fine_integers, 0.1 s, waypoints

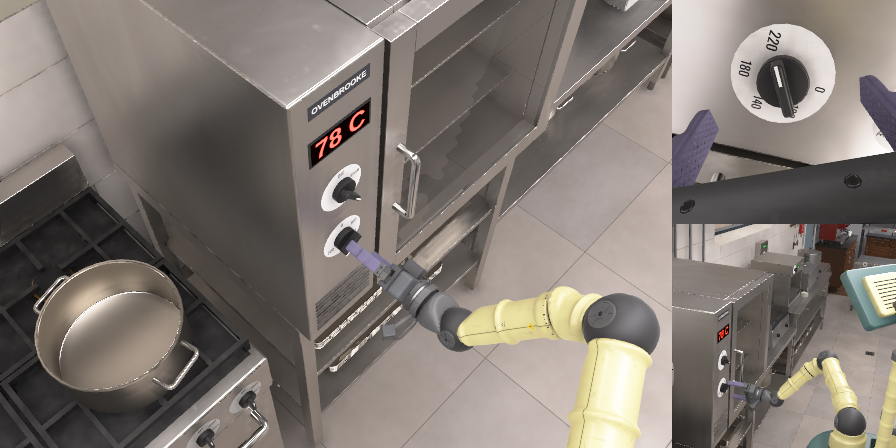R 650 -302 301, 100 0 0, 0 50 87, 110. Camera 167 237 1447, 41 -39 -82, -71 -70 -2
65046,-30154,30127,8190,14121,8146,11000

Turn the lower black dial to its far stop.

61727,-30086,30034,8225,14096,8237,11000
